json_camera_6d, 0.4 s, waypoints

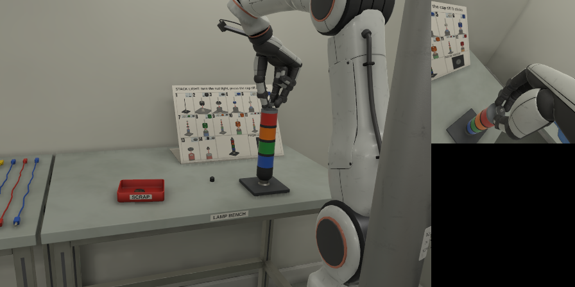R 159 -125 1115, -5 96 29, 78 -14 60, 17, tips 21 48 176, 33 87 177, 8 86 177, -14 60 79, -31 59 72. Camera 461, 4 -96 -28
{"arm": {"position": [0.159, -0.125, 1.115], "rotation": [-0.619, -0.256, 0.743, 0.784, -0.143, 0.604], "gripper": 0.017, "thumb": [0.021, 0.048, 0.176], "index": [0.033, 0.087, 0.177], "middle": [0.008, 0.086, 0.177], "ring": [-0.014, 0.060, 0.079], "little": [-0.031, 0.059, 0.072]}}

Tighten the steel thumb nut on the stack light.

{"arm": {"position": [0.157, -0.126, 1.117], "rotation": [-0.094, -0.290, 0.952, 0.995, 0.010, 0.102], "gripper": 0.002, "thumb": [0.022, 0.055, 0.174], "index": [0.032, 0.083, 0.176], "middle": [0.009, 0.082, 0.175], "ring": [-0.015, 0.061, 0.079], "little": [-0.030, 0.059, 0.072]}}
